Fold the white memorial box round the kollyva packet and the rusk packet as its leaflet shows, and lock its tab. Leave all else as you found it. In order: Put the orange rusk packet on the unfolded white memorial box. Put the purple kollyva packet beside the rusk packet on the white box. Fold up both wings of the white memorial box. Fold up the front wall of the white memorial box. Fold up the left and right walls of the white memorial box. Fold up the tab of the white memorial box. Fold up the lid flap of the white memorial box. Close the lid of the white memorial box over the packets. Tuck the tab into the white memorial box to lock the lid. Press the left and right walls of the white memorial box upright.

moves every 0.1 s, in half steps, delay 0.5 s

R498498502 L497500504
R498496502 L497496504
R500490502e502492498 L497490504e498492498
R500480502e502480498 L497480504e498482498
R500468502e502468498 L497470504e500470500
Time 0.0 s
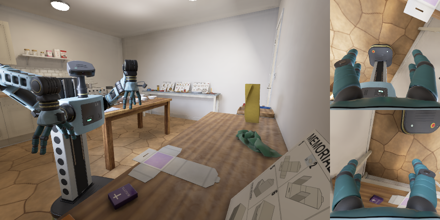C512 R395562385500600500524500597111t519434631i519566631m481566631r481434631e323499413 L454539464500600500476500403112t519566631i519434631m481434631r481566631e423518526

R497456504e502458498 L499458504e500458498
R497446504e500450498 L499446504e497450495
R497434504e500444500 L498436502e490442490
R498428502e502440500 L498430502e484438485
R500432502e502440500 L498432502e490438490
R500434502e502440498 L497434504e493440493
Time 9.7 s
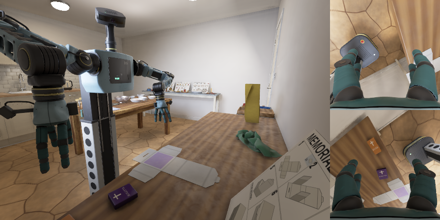C512 R434556332500600502438499579111t519434631i519566631m481566631r481434631e374468371 L497573491511598482551479417112t519566631i519434631m481434631r481566631e506502574

R498508500
hold
hold
R504528501t500506500i500494500m500494500r500506500
R508554499t500512500i500488500m500488500r500512500
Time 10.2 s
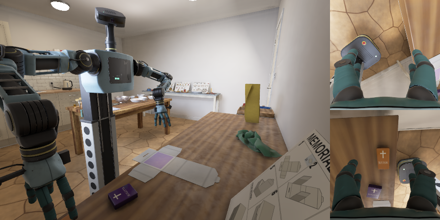C512 R433575324500600501416499555111t519434631i519566631m481566631r481434631e379490368 L497579495511598482551479417112t519566631i519434631m481434631r481566631e503503577

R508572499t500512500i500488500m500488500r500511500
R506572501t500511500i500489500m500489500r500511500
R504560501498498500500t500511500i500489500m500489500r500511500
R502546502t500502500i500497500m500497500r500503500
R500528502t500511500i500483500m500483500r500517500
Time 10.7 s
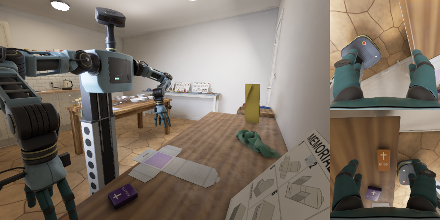C512 R434579324500600500416500554104t519440631i519560632m481560632r481440632e380493368 L497579495511598482552479417112t519566631i519434631m481434631r481566631e503503577

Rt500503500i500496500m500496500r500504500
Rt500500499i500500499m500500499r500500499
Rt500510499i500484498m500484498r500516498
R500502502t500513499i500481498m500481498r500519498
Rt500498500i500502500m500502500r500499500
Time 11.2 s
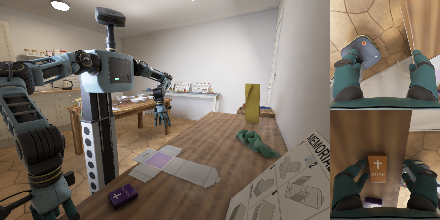C512 R435591324500600500416500554076t519454632i519546632m481546632r481453632e383502369 L497579495511598482552479417112t519566631i519434631m481434631r481566631e503503577

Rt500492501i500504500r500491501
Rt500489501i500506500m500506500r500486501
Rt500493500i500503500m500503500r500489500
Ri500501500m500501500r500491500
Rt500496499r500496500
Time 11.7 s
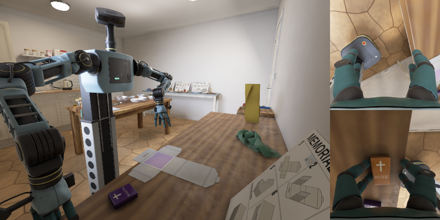C512 R434591324500600499416500554059t519464631i519540631m481540631r481467630e383502369 L496579496511598482551479417112t519566631i519434631m481434631r481566631e503503577

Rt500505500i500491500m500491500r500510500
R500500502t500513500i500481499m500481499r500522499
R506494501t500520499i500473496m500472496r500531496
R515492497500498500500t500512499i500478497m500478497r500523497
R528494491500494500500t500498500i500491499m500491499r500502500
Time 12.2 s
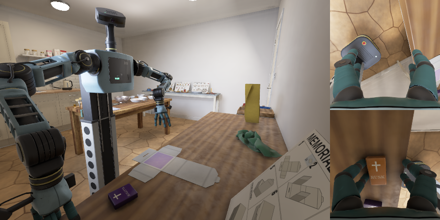C512 R435591324500600499415501553076t519452631i519544631m481544631r481453631e383502369 L497579495511598482552479417112t519566631i519434631m481434631r481566631e503503577

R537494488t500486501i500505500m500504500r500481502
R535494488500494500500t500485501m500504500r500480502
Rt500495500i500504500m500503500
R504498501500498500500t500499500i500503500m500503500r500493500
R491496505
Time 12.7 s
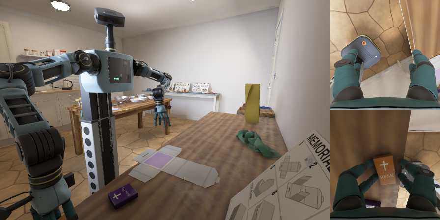C512 R434591324500600500415500553055t519468630i519540631m481540631r481477629e383503369 L496579495511598482551479417112t519566631i519434631m481434631r481566631e503503577

R491496505
R495498503500502500500
R500498502
hold
hold
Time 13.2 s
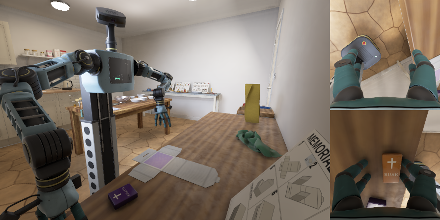C512 R439591322500600500414500550071t519456631i519543631m481543631r481457631e387505369 L497579495511598482552479417112t519566631i519434631m481434631r481566631e503503577

R502496502
hold
hold
R502498502
hold
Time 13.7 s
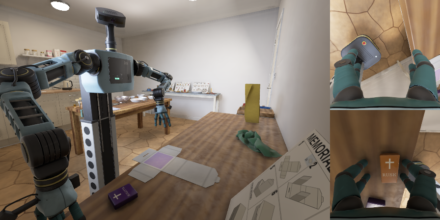C512 R439591322500600500414500551071t519456631i519544631m481544631r481456631e386505369 L497580495511598482552479417112t519566631i519434631m481434631r481566631e503503577

hold
hold
hold
hold
R499496504
hold
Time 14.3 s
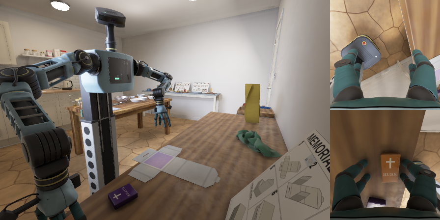C512 R439590322500600500414500551071t519456631i519544631m481544631r481456631e386505369 L497579495511598482552479417112t519566631i519434631m481434631r481566631e503503577

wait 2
R488500510500498500500t500504500i500496500m500496500r500504500
R479502515500496500500t500511500i500489500m500489500r500512500
R480502513t500511500m500489500
Rt500511500i500489500m500489500r500512500
Rt500505500i500496500m500496500r500504500
R497496504t500508499i500488498m500488498r500512498
R497478504t500505500i500495500m500495500r500505500
R499456504498498500500t500502500i500497500m500497500r500502500
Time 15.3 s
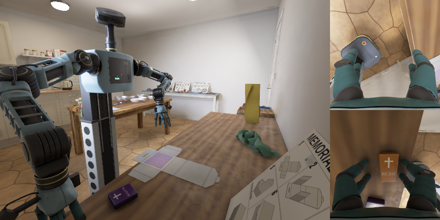C512 R438591324500600500414500550059t519463631i519538632m481538632r481463631e384503369 L497580495511598482552479417112t519566631i519434631m481434631r481566631e503503577

R501426506t500508498i500488497m500487497r500512497
R509406518500492500500t500514496i500479493m500478493r500521493
R532412550500476500500t500512496i500481494m500481494r500519494
R558434585502460500500t500510497i500485495m500484495r500516495
R581462618502444500500t500508498i500486496m500486496r500514496
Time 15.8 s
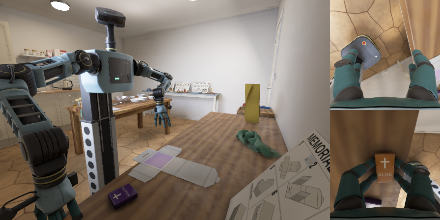C512 R437589324500600500413500550038t519473631i519527631m481528631r481473631e383501369 L497580495511598482552479417112t519566631i519434631m481434631r481566631e503503577

R592482636502436500500i500487496m500487496r500513496
R599494643502430500500
R600500647502430500500
R600500647500428498500
R602500646500430498500m500486496r500514496
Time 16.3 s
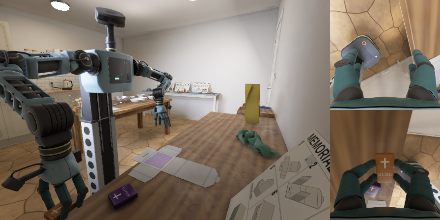C512 R442575332500600499407500538034t519475630i519525631m481526631r481475631e380493368 L497579495511598482552479417112t519566631i519434631m481434631r481566631e503503577

R600500645500430498500
R602500646500430500500
R600500645500430500500
R602500646500428498500
R600500645500428498500
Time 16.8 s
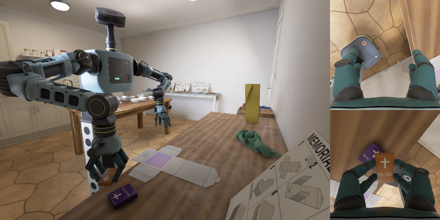C512 R461574359500600500400500492035t519475630i519526631m481526631r481475631e388505369 L497579495511598482552479417112t519566631i519434631m481434631r481566631e503503577

R600502647500428498500
R600502645500430498500
R596500639500434498500
R569498603500452498500
R538498559500472498500
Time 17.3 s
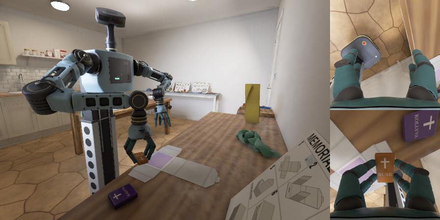C512 R482575387500600500415500447035t519475630i519526631m481526631r481475631e408519375 L497580495511598482552479417112t519566631i519434631m481434631r481566631e503503577

hold
hold
hold
hold
hold
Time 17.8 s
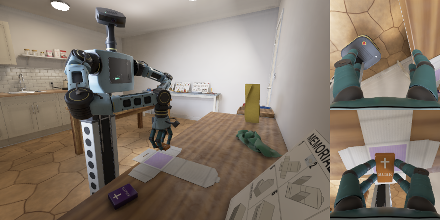C512 R500575412500600499445499417035t519475630i519526631m481526631r481475631e429523385 L497580496511598482552479417112t519566631i519434631m481434631r481566631e503503577

hold
R496500499
hold
hold
hold
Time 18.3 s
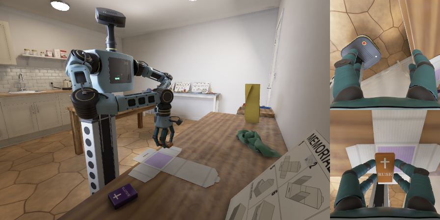C512 R501575414500600500447500415035t519475630i519526631m481526631r481475631e429523385 L497580495511598482552479417112t519566631i519434631m481434631r481566631e503503577

hold
R498522498
R500544498500498502500
R501560496
R502560498
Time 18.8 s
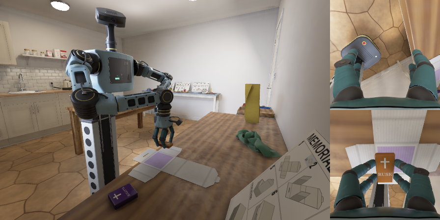C512 R500575414501600500447500415035t519475630i519526631m481526631r481475631e429523385 L497580495511598482552479417112t519566631i519434631m481434631r481566631e503503577

R502552498
R500544500
R498536500
R498530500
hold
R498510500
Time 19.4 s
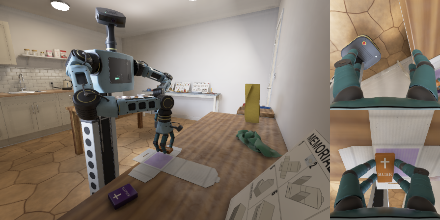C512 R501584413499600500448499415035t519475630i519526631m481526631r481475631e429525387 L497580495511598482552479417112t519566631i519434631m481434631r481566631e503503577

hold
hold
hold
R498500500
hold
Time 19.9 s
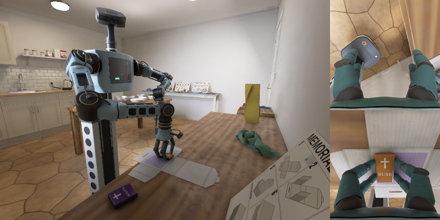C512 R501590413499600500448500415035t519475630i519526631m481526631r481475630e429526389 L497579496511598482552479417112t519566631i519434631m481434631r481566631e503503577

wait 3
R498500500
hold
hold
Rt500506499i500490498m500489498r500510498
Rt500502499i500497499m500497499r500503499
Rt500499500i500501500m500501500r500499500
Rt500497500i500503500m500503500r500497500
Rt500495500i500505500m500505500r500495500
Rt500487500i500513500m500513500r500487500
Rt500487500i500510500m500511500r500486500
Rm500507500
Rt500498500r500496500
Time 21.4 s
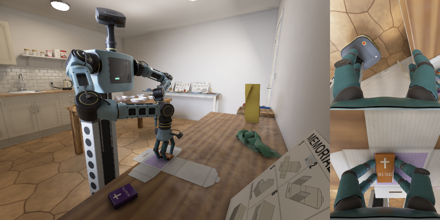C512 R501590413500600500448500415038t519473630i519528631m481528631r481473631e429526389 L497580496511598482552479417112t519566631i519434631m481434631r481566631e503503577

Rr500500501
R498492500
R500472500t500501500
R498448498r500501500
R494426489500502500500
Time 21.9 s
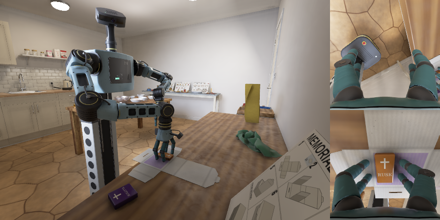C512 R501590413500600500448500415062t519460631i519538631m481539631r481459631e429526389 L497580496511598482552479417112t519566631i519434631m481434631r481566631e503503577

R483420471500506500500
R461438432500512500500
R439462394502516500500
R422484365502520500500
R414494351500522500500
R413500347500522502500
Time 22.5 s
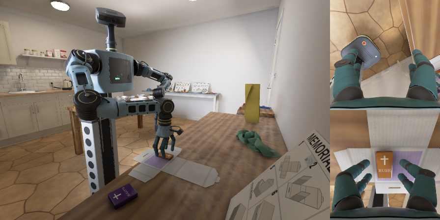C512 R501583412500600500447500415061t519460631i519538631m481539631r481461631e428524386 L497580496511598482552479417112t519566631i519434631m481434631r481566631e503503577

R413500347500522502500
R413500349500522502500
R413500349500522500500
R413498349498522500500
R419498358498520500500
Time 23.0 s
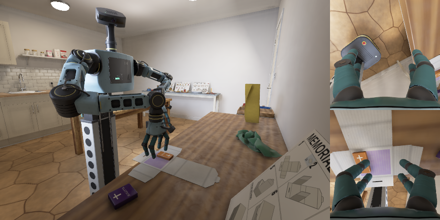C512 R487577388500600501437501423061t519461631i519538631m481539631r481461631e412517374 L497579495511598482552479417112t519566631i519434631m481434631r481566631e503503577

R441498398
R465498443
hold
hold
hold
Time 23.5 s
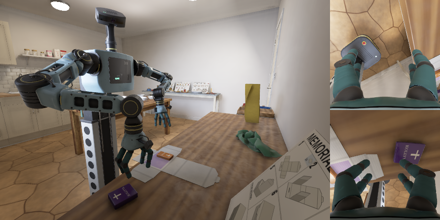C512 R472577361500600501427501432061t519461631i519538631m481539631r481461631e396507369 L497579495511598482552479417112t519566631i519434631m481434631r481566631e503503577

hold
R500498502500502500500
Rt500499501i500502501m500501501r500499500
R503514505t500488501i500513501m500513501r500487500
R507540507500504502500t500479500i500523500m500523500r500477500
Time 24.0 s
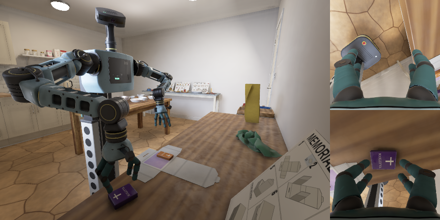C512 R466577351500600500424501435061t519461631i519538631m481539631r481461631e393505368 L497580495511598482552479417112t519566631i519434631m481434631r481566631e503503577

R507560507t500481500
R505566505498504502500t500489499
R503558505
R499546504i500502500
R500530502
hold
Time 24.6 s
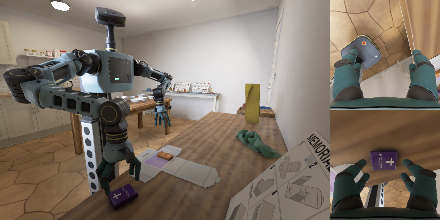C512 R467580351500600501423500436092t519445632i519554632m481554632r481446632e395508369 L497579495511598482552479417112t519566631i519434631m481434631r481566631e503503577

hold
hold
hold
Rt500501500i500499500m500499500
Rt500513500i500488500m500488500r500511500
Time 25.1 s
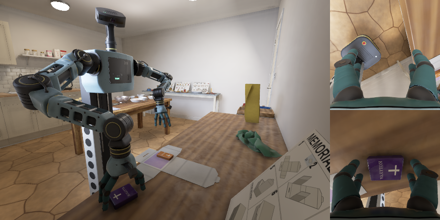C512 R468590352499600500422499437107t519438631i519562631m481562631r481438631e398511370 L497579495511598482552479417112t519566631i519434631m481434631r481566631e503503577

hold
Rt500512500i500489500m500489500r500510500
Rt500511500i500489500m500489500r500510499
Rt500505500i500490500m500490500r500510499
Rt500505500i500496500m500496500r500509500
Rt500499500i500501500m500502500r500505500
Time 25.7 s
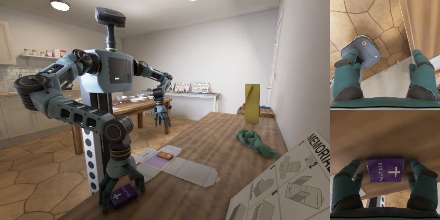C512 R468591351499600500422499437094t519446631i519556631m481556632r481443632e398512371 L497580495511598482552479417112t519566631i519434631m481434631r481566631e503503577

Rt500507500i500490500m500491500r500509500
Rt500518499i500472497m500472497r500525498
Rt500528495i500457490m500456490r500539491
Rt500528495i500458490r500540491
Rt500525496i500462492m500462492r500536492
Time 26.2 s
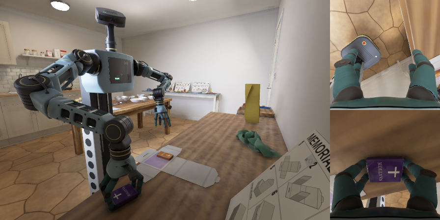C512 R468591351499600500422499437073t519456631i519545631m481546631r481456631e398512371 L497580495511598482552479417112t519566631i519434631m481434631r481566631e503503577

Rt500521497i500467494m500467494r500531494
Rt500518498i500471496m500471496r500526496
R498488502500500498500t500516499i500474497m500474497r500524497
R498472502t500515499i500475497m500475497r500522497
R497446504i500476498m500476498r500521498
R499420506t500515499i500477498m500477498
R507412528
R520418560500502500500i500475498m500475498
R531442599502504500500
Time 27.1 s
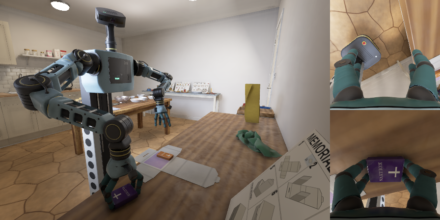C512 R468589351500600500422500437070t519458631i519544631m481544631r481458631e397511370 L497580495511598482552479417112t519566631i519434631m481434631r481566631e503503577

R541466627502506500500
R548486644502506500500
R551496651500506500500t500516499i500474497m500474497r500523497e553552521
R550500653500506500500e562558529
R550500653
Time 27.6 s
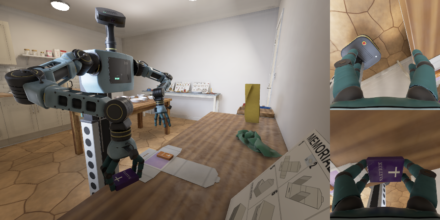C512 R470575358501600500422500438070t519458631i519544631m481544631r481458631e395506368 L497579495511598482552479417112t519566631i519434631m481434631r481566631e503503577

R550500653502506500500
R550500653
R550500653502506498500
R548500653500506498500
R548500653500506498500
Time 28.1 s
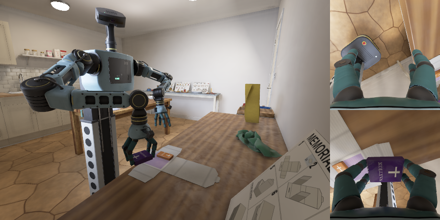C512 R480574387500600500419500441070t519458631i519544631m481544631r481458631e405515372 L497579495511598482552479417112t519566631i519434631m481434631r481566631e503503577

R548500653500506498500
R548500653
R550500653500506498500
R539500625e571518583
R525498579
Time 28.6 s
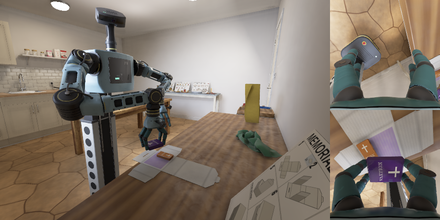C512 R490575416500600500417500444070t519458631i519544631m481544631r481458631e421524383 L497580495511598482552479417112t519566631i519434631m481434631r481566631e503503577

hold
hold
hold
hold
hold
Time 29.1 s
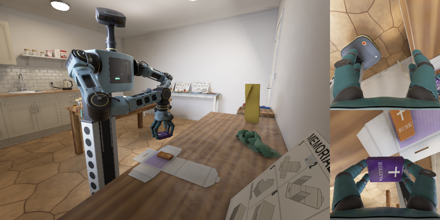C512 R499575442500600500415500447070t519458631i519544631m481544631r481458631e437529398 L497580496511598482552479417112t519566631i519434631m481434631r481566631e503503577

B501501498
B502505491
B505509482
B508514472
B511519463
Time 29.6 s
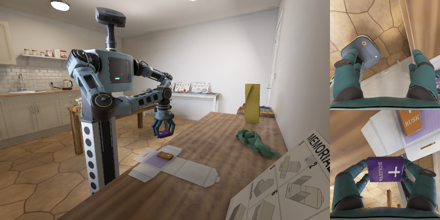C512 R500575444501600500415501447070t519458631i519544631m481544631r481458631e438529399 L497580496511598482552479417112t519566631i519434631m481434631r481566631e503503577

B514524454
B516527447
B518530440
B520534433
B523537427
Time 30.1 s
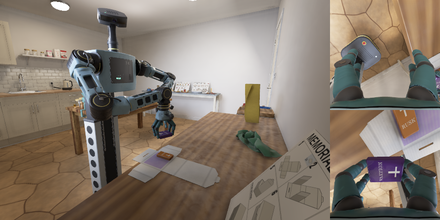C512 R501575441501600500411501454070t519458631i519544631m481544631r481458631e435529401 L502579492509598482545479413112t519566631i519434631m481434631r481566631e514503573

B525539422
B526540418
B526541416
B527542415
B527543414
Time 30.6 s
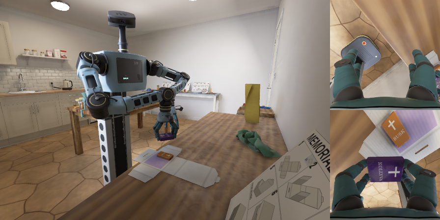C512 R503575430501600500403501477070t519458631i519544631m481544631r481458631e430529407 L517579480505598480522479405112t519566631i519434631m481434631r481566631e546503558

B527543414
B526542416
B526540419
B524538422
B523536426
